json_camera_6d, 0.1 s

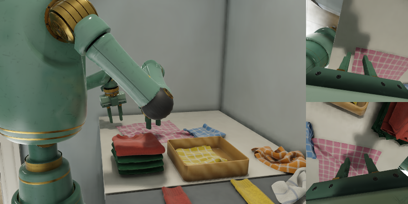R 2 88 1095, 2 97 26, -70 20 -69, 43. L -170 78 1280, 11 94 32, 93 -21 29, 36. Base. Camera 1222, 1 -97 -24
{"right": {"position": [0.002, 0.088, 1.095], "rotation": [0.714, 0.167, -0.680, -0.700, 0.200, -0.686], "gripper": 0.043}, "left": {"position": [-0.170, 0.078, 1.280], "rotation": [-0.342, -0.270, 0.900, 0.934, -0.206, 0.293], "gripper": 0.036}, "base": [0.000, 0.000, 0.000]}

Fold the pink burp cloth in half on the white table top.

{"right": {"position": [-0.022, 0.098, 1.089], "rotation": [0.617, 0.203, -0.760, -0.787, 0.168, -0.594], "gripper": 0.043}, "left": {"position": [-0.170, 0.078, 1.280], "rotation": [-0.342, -0.270, 0.900, 0.934, -0.207, 0.293], "gripper": 0.036}, "base": [0.000, 0.000, 0.000]}
